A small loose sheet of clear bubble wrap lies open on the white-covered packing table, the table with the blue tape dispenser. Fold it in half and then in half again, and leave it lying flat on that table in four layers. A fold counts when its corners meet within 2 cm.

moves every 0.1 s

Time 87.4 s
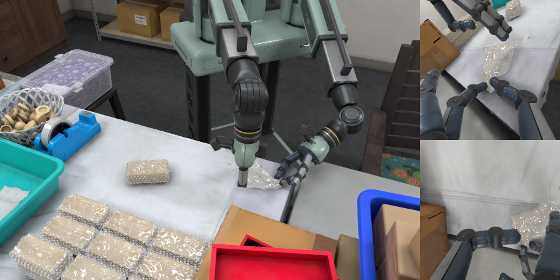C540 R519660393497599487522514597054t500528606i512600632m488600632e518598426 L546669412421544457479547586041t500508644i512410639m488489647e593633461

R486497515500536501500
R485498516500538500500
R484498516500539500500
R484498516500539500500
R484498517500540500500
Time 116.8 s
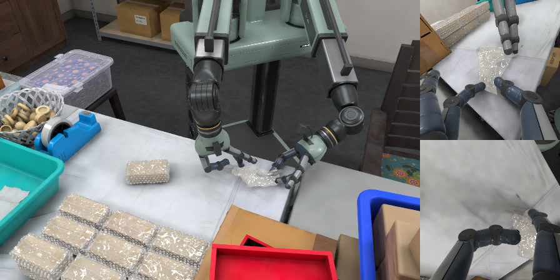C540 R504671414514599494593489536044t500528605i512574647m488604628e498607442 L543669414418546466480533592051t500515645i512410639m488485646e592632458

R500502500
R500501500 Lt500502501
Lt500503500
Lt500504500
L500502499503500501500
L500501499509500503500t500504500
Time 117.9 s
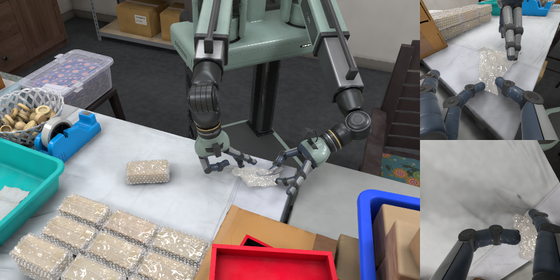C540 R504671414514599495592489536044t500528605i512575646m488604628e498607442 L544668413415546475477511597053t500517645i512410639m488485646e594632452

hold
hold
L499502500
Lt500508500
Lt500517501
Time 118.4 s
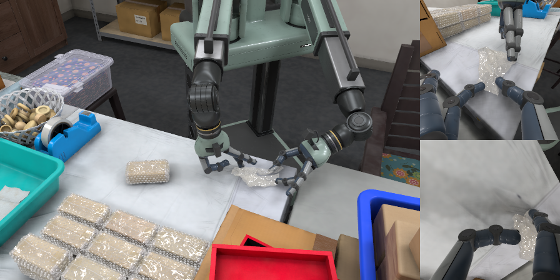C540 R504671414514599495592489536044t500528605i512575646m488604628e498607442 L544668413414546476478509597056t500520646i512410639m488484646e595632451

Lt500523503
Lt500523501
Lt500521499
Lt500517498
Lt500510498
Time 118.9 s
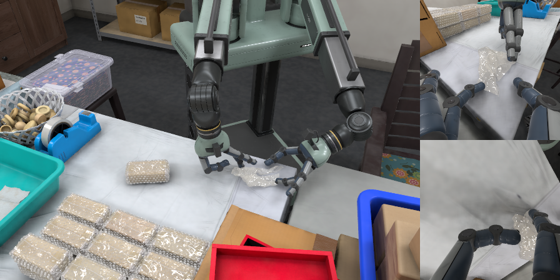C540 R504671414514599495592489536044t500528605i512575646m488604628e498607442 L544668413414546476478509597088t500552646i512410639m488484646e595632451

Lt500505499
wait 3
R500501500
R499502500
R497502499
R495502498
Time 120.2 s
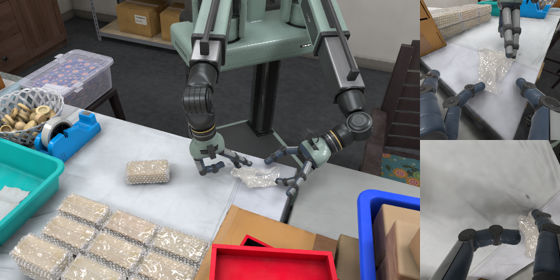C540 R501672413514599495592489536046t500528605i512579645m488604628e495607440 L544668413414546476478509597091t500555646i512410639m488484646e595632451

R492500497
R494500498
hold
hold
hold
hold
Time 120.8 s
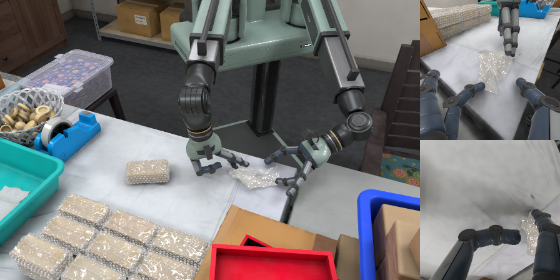C540 R499672412514599495593489536046t500528605i512579645m488604628e494607440 L544668413414546476478509597091t500555646i512410639m488484646e595632451

R499501499 L499502500506495503500
R498501499499500501500 L498501499511490505500
R497501499 L497501500510484505500
R497501499 L496502500507480503500
R496502499 L496502501503477501500
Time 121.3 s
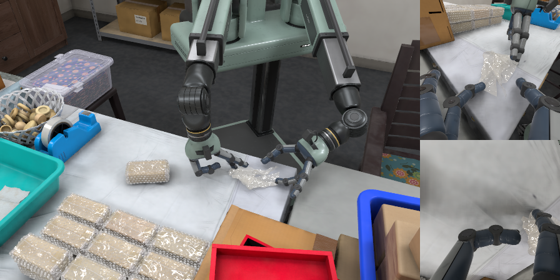C540 R498672412514599494593489536046t500528605i512580644m488604628e493607440 L543668413417544466461499592090t500555645i512410639m488485646e593632456

L496502501502475500500
R497502499 L495502501501475500500
R497502500 L495502501501475500500
R497502500499500502500 L495502500500475500500
L496503500500475500500
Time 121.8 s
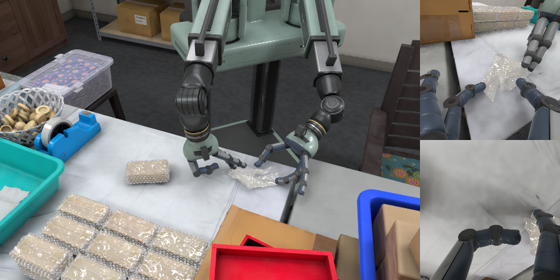C540 R497672412514599494593489536047t500528605i512582643m488604628e492608440 L542668412434545440433499574090t500555645i512410639m488485646e584631470

L496503501498479497500
R500501500500500501500 L496504501495484493500
L496505501492490487500
L497506502491495484500
L498505501493498487500
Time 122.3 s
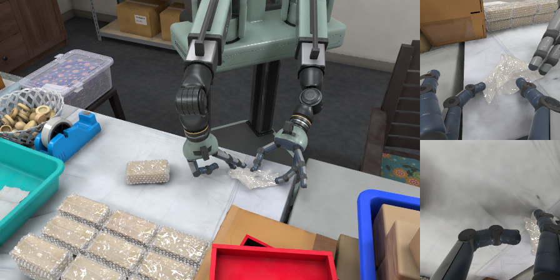C540 R497672412514599494593489536047t500528605i512582643m488604628e492608440 L541668412451546426422514560090t500555645i512410639m488485646e575631480

hold
L500505500
L500505499499500497500
Lt500502500
Lt500503500
L501505499t500505500
R500498500
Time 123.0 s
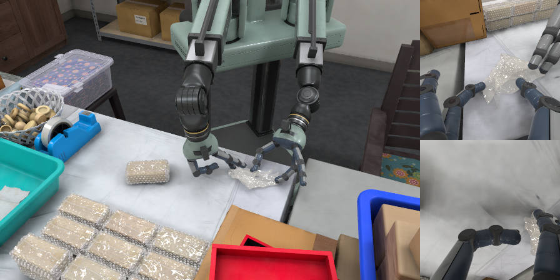C540 R497672412514599494593489536047t500528605i512582643m488604628e492608440 L541668412453546425422517560090t500555645i512410639m488485646e573630481

R501491500 Lt500505501
R501484500499500502500 Lt500505501
R500480498500500504500
R496479496500500507500 Lt500506499
R491479494501500509500
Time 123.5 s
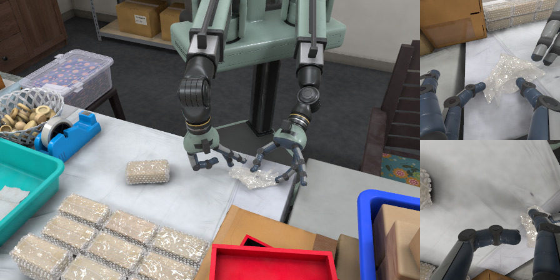C540 R496666411509599494593494536044t500528605i512574646m488604628e494603440 L541668412453546425422517560091t500556646i512410639m488485646e573630481

R488479492501501512500 Lt500507497
R486480491501501513500
R486480490500501514500 Lt500506497
R485480490500501514500 Lt500505498
R487483492500501512500 Lt500504500
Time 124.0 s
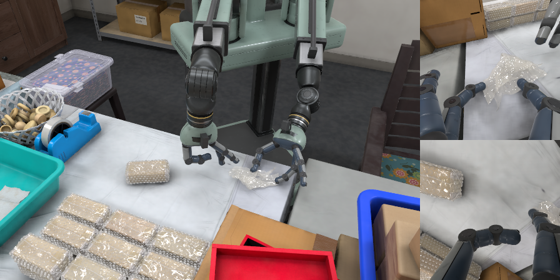C540 R490658408491599494593510535044t500528605i512574646m488604628e498597437 L541668412453546424421517559092t500557644i512410639m488485646e573630481

R492489495 Lt500502502
Lt500497503
Lt500496503
Lt500497503
Lt500499502
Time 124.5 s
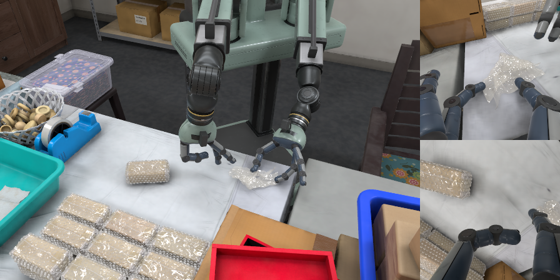C540 R488656407486599494593515534044t500528605i512574646m488604628e499595435 L541668413452546425422517560089t500554647i512410639m488485646e573630481

Lt500501501
Lt500504498
R500501498 Lt500507497
Lt500508495
Lt500508495
hold
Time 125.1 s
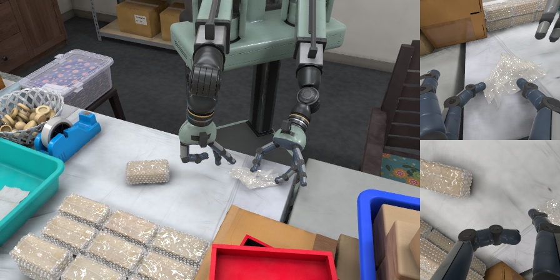C540 R488656407486599494593515534044t500528605i512574646m488604628e499595435 L541668412453546425421517559091t500556643i512410639m488486646e573630481

Lt500506499
Lt500501503
Lt500493505
Ri500507497m500495504 Lt500491505
Ri500518491 Lt500491505
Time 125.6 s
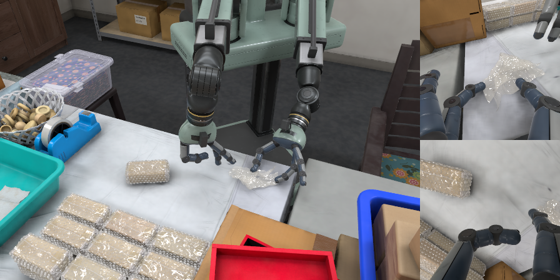C540 R488656407486599494593515534044t500528605i512576646m488603629e499595435 L540668413452546425422517560089t500554646i512410639m488485646e573630481

Ri500517490
Ri500516489m500499501 Lt500497502
Ri500511492 Lt500501499
Lt500506496
Lt500505494
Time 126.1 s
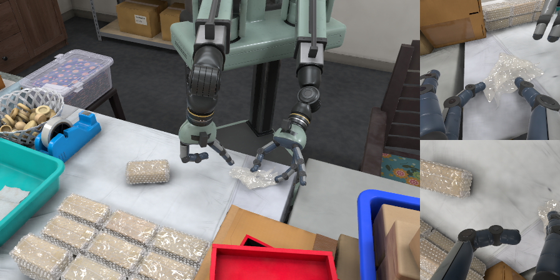C540 R488656407486599494593515534054t500528605i512598632m488599632e499595435 L541668413452546425422516560089t500554647i512410639m488485646e574630481

Lt500505494
Lt500507494
Lt500506498
Lt500503502
Rt500500501 Lt500499505
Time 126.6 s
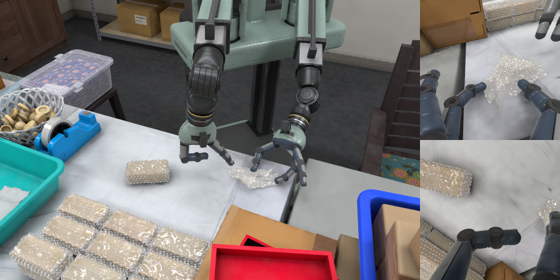C540 R488656407486599494593515534054t500528605i512599632m488599632e499595435 L541668412453546424422518559091t500557641i512410639m488486646e573630481

Rt500500502 Lt500494506
Lt500494505
Lt500493505
Lt500496504
L500500497499499498500t500498502
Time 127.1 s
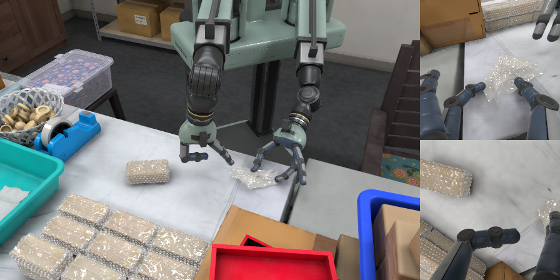C540 R488656407486599494593515534054t500528607i512599632m488599632e499595435 L541668413452546425422517560088t500553649i512410639m488485646e574630481

L500490498499499499500t500501498
L500482499t500505494
L501477500499500499500t500503496
L503476502499505500500
L507477503500512500500t500500501
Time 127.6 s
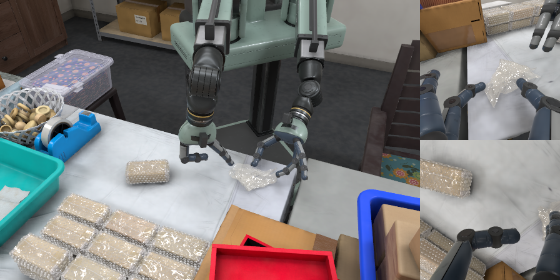C540 R488656407486599494593515534054t500528607i512599632m488599632e499595435 L541662413452546426423517561091t500556645i512410639m488485646e574625482

L508481502500514500500
L507488502
hold
R500500500
hold
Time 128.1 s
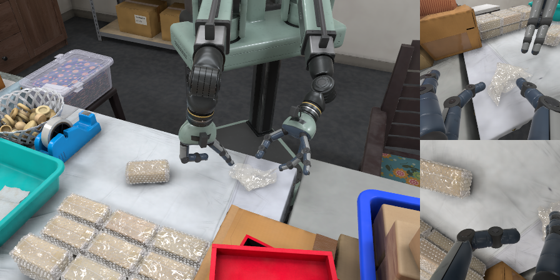C540 R488656407486599494593515534054t500528607i512599632m488599632e499595435 L543657414443546432431517570091t500556646i512410639m488485646e580621479

hold
L504493501500507500500
L507488502500513500500
R501499500 L508488502500512500500
L505493501500508500500
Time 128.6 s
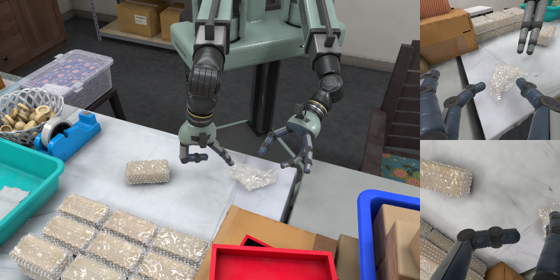C540 R488656407486599494593515534054t500528607i512599632m488599632e499595435 L544655414437546438438517576091t500556646i512410639m488485646e584619476

L502497501
hold
hold
hold
Lt500479500m500505500
Lt500477501
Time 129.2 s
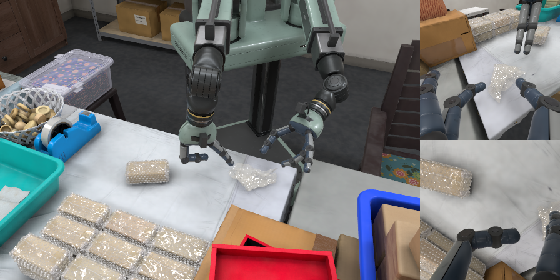C540 R488656407486599494593515534054t500528607i512599632m488599632e499595435 L544654415435546440440517578086t500551646i512410639m488486646e585619475

Lt500481501
Lt500484501
Lt500485500
Lt500484499
Lt500484498
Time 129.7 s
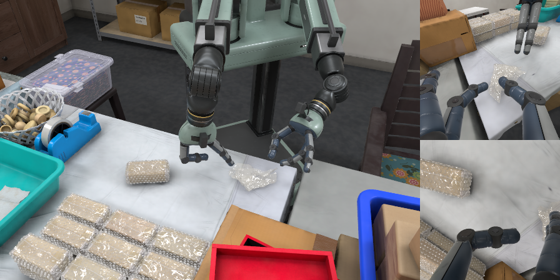C540 R488656406486599494593515534054t500528607i512599632m488599632e499595435 L544654415435546440440517578054t500521647i512410639m488490646e585619475

hold
Lt500494499
hold
hold
R499502496500493500500 L495500502496504495500
R498505492500486500500 L488500504493508490500
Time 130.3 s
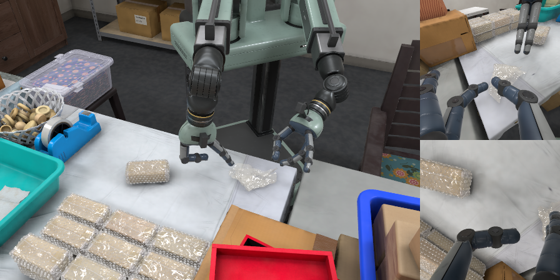C540 R488656406486599494592515536054t500528607i512599632m488599632e499595435 L544654415435546440441518579044t500511646i512410639m488490646e585619475

R497507488500480500500 L483501506491512486500
R498508486501478500500 L482501507490513485500
R498509485501477500500 L481502507489513484500
R498509486500477500500 L481502507489513484500
R498510489500481500500 L481502507489513484500
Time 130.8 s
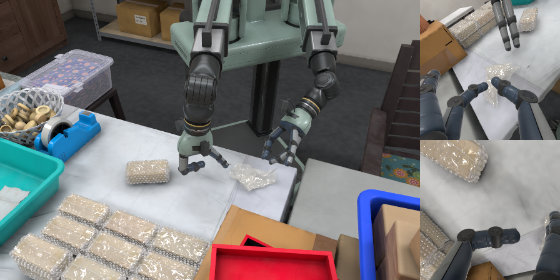C540 R487660401489599491578514561054t500528607i512599632m488599632e497598431 L537655417435552444461540583044t500511646i512410639m488490646e579617475

R498512492500486500500 L481501507489513484500
R500515495500491500500 L481501507489513484500
R501517498 L480502506490513484500
R501518500 L480504505492511486500
R501518501 L479506503494509488500
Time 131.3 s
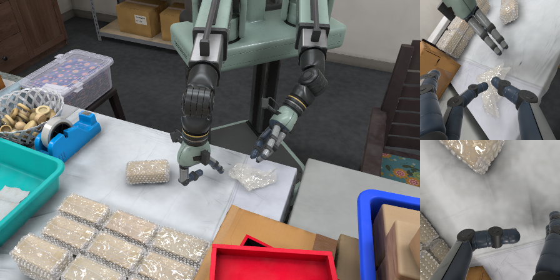C540 R487666399490599490569514571054t500528607i512599632m488599632e496603430 L529657420438558448486558581044t500511646i512410639m488490646e571615476

R501513501 L478509501497505491500
L478511499499502493500
L483513498501500495500
L490515499
L495516499
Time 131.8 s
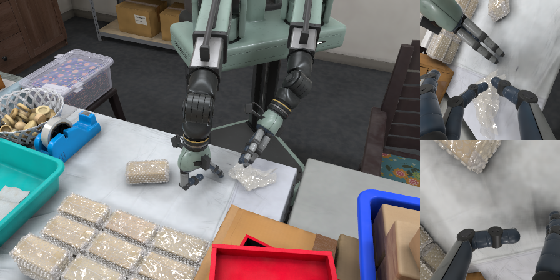C540 R487670399490599490569514571054t500528607i512599632m488599632e496606430 L521662420442563449495560580044t500511646i512410639m488490646e563617474

L498517500
L499516500
L500515500
L500511500
hold
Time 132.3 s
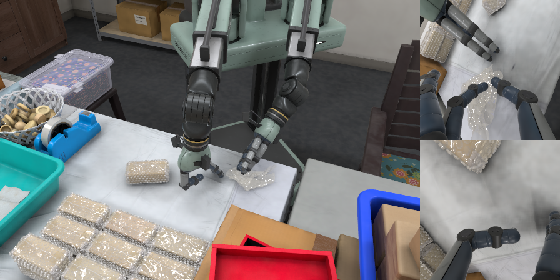C540 R487670399490599490569514571054t500528607i512599632m488599632e496606430 L520668420442563449495560580042t500510645i512410639m488490646e562622474

hold
hold
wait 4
R501498500
hold
hold
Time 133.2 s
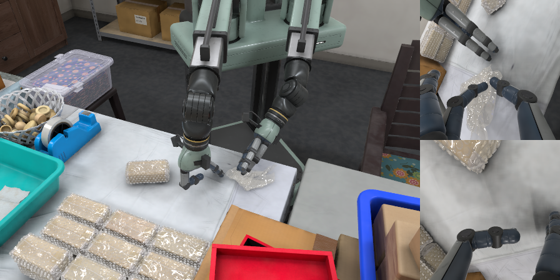C540 R487669399490599490569514571054t500528607i512599632m488599632e496606430 L520668420442563449495560580041t500508644i512410639m488489647e562622474

hold
R503502499
R506503498500501500500
R508503499
R509501500
R508498502
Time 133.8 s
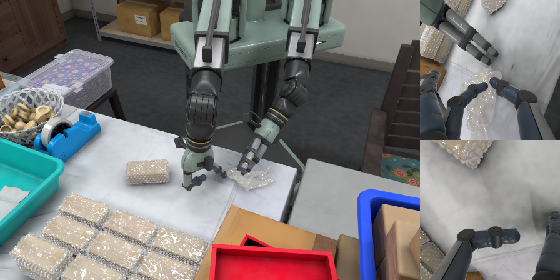C540 R489670399490599490570514571054t500528607i512599632m488599632e497606429 L520668420442563449495560580041t500508644i512410639m488489647e562622474

R508496502
R507494502500500500500i500499501m500499501
R506493502
R506493502m500500499
R506493503i500500499m500500499
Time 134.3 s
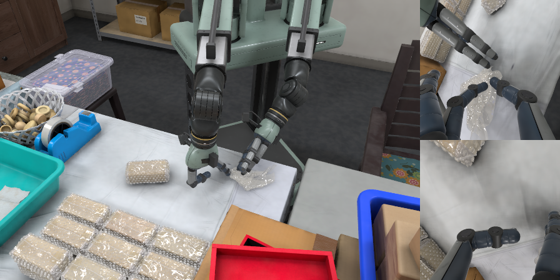C540 R492668400490599490570514571053t500528607i512599633m488598633e500605430 L520668420442563449495560580041t500508644i512410639m488489647e562622474

R506493503i500500499m500501499
R507493503i500501499
R507494503
R508496503
R507500503
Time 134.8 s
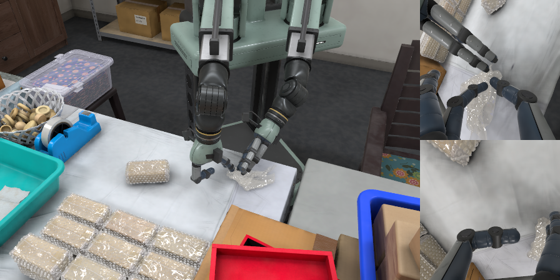C540 R495666401490599490569514571054t500528607i512599631m488599632e502603432 L520668420442563449495560580041t500508644i512410639m488489647e562622474

R507502503
R505503502
hold
hold
hold
R498494499
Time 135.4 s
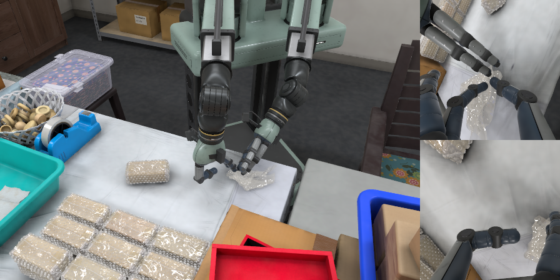C540 R496667402490599490570514571054t500528607i512599632m488599632e503604433 L520668420442563449495560580041t500508644i512410639m488489647e562622474

R494490497
R488491495
R482496493
R482502492
R484507493
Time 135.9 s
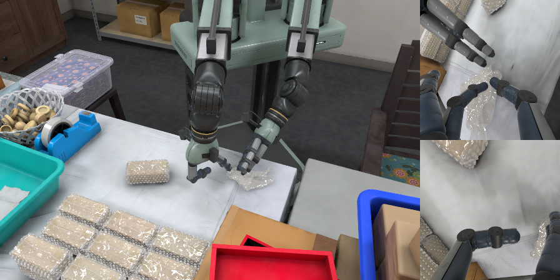C540 R491665400490599490569514571054t500528607i512599632m488599632e499602431 L520668420442563449495560580041t500508644i512410639m488489647e562622474

R489513495
R494516498
R500513499
R504508501
R507504502
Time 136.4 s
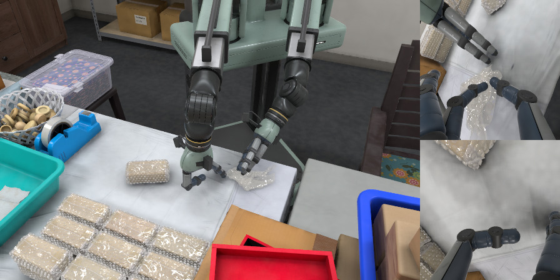C540 R489670399490599490570514571054t500528607i512599632m488599632e497606429 L520668420442563449495560580041t500508644i512410639m488489647e562622474

R508502503
R509501503
R509501503i500499501m500500501
R509500503
R509500503i500499501m500499501
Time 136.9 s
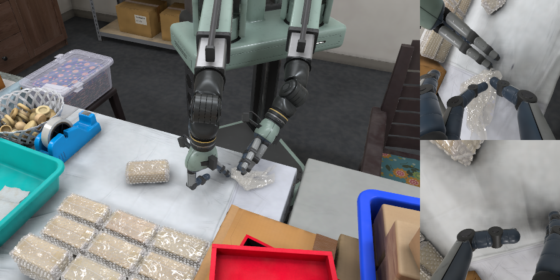C540 R492670400491599490569513571054t500528607i512598632m488599632e499606430 L520668420442563449495560580041t500508644i512410639m488489647e562622474

Ri500499501
hold
R503501501
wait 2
R502501500
R502500500
R502498501
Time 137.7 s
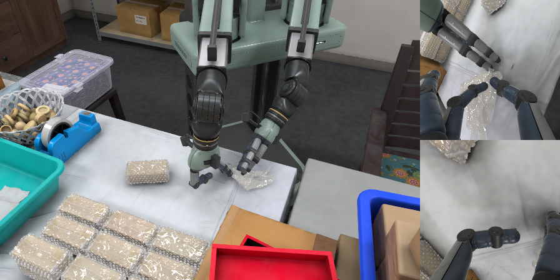C540 R493670400491599491569513571052t500528607i512597634m488597633e500606431 L520668420442563449495560580041t500508644i512410639m488489647e562622474

R502497502
R503495503i500503497m500502498
R503494503i500505496m500503497
R503493503i500503497m500502498
R504494502i500501500m500501499
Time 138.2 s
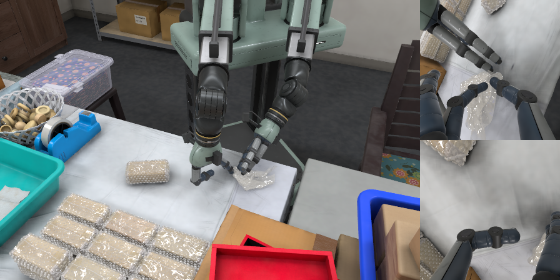C540 R494668402490599490569514571054t500528607i512601631m488599632e501605432 L520668420442563449495560580041t500508644i512410639m488489647e562622474

R503495501i500498501
hold
R501498500i500499501
hold
L500499500
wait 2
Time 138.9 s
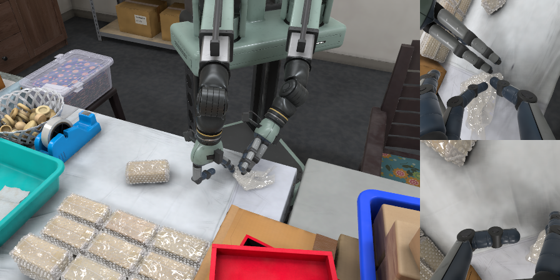C540 R495668402490599490569514571054t500528607i512599632m488598632e502604433 L520668420442564449495560580041t500508644i512410639m488489647e562622474

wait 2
R501498501
R502497502
R504498502
R505499502
R505499502
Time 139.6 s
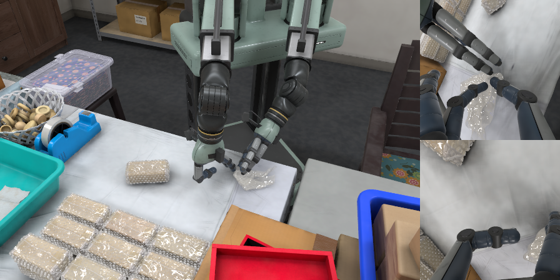C540 R496667402490599490569514571053t500528607i512599632m488598632e503604433 L520668420442564449495560580041t500508644i512410639m488489647e562622474

hold
hold
hold
hold
L501501499505503505500
L502501499509506509500
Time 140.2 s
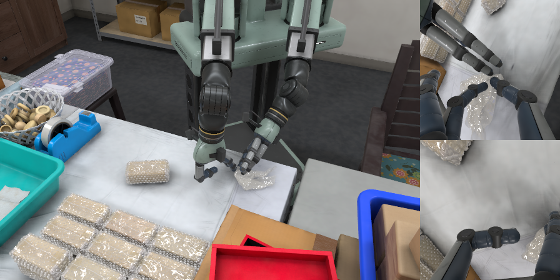C540 R496667403490599490569514571053t500528607i512599632m488597633e503604434 L520668420441564450495559581041t500508644i512410639m488489647e563622473

L504501498510511511500
L504501499508515512500
L504501498505518511500
L504501498502520510500
L504502498501521510500
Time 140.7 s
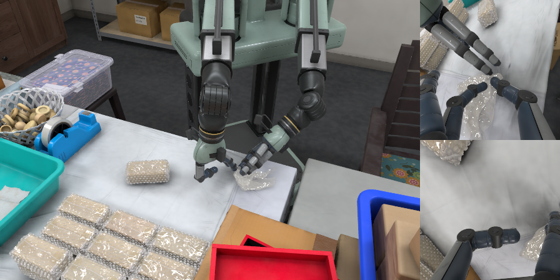C540 R496667403490599490569514571054t500528607i512599632m488598632e503604434 L522668420425558469504551586043t500509645i512410639m488489647e571625462

L504502499500521510500
L504502499500522509500
L504502499499521509500
L504502499497519508500
L503503500495515508500
